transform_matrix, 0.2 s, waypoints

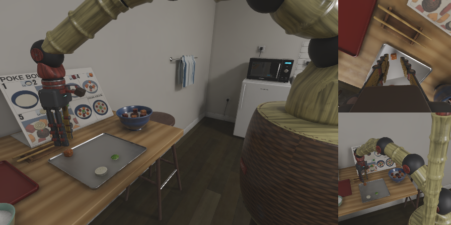R 820 12 938, 0 1 -100, 15 -99 -1, 37. Base. Camera 391 498 1242, 12 -93 -35, -99 -13 2
matrix: 0.988 0.152 0.000 0.820 0.152 -0.988 0.010 0.012 0.001 -0.010 -1.000 0.938; gripper: 0.037
base: 0.000 0.000 0.000

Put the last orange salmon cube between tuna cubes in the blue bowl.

matrix: 0.988 0.152 -0.001 0.819 0.152 -0.988 0.010 0.012 0.001 -0.010 -1.000 0.935
